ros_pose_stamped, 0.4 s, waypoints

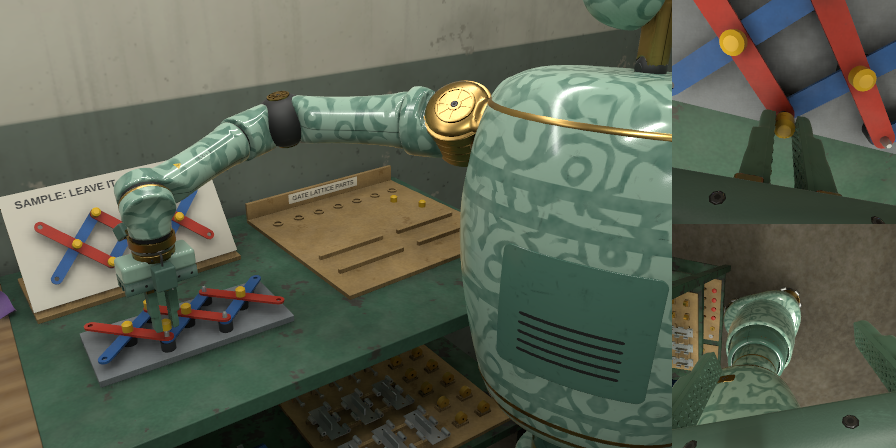R 344 -201 332, 0 0 -100, 0 -100 0, 110. L -264 582 66, 0 0 -100, 93 -37 0, 16. Base. Camera -804 -140 628, 74 53 -42, 57 -82 -3
right_pose: {position: {x: 0.3437, y: -0.2011, z: 0.3318}, orientation: {x: 1.000, y: 0.000, z: -0.001, w: 0.000}}
right_gripper: {position: 0.1100}
left_pose: {position: {x: -0.2643, y: 0.5820, z: 0.0662}, orientation: {x: 0.829, y: 0.560, z: -0.001, w: 0.000}}
left_gripper: {position: 0.0157}
base: {forward: 0.0000, left: 0.0000, turn_left: 0.000}

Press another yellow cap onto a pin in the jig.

right_pose: {position: {x: 0.3439, y: -0.2011, z: 0.3317}, orientation: {x: 1.000, y: 0.000, z: -0.001, w: 0.000}}
left_pose: {position: {x: -0.2649, y: 0.5812, z: 0.0627}, orientation: {x: 0.829, y: 0.560, z: -0.001, w: 0.000}}
left_gripper: {position: 0.0003}
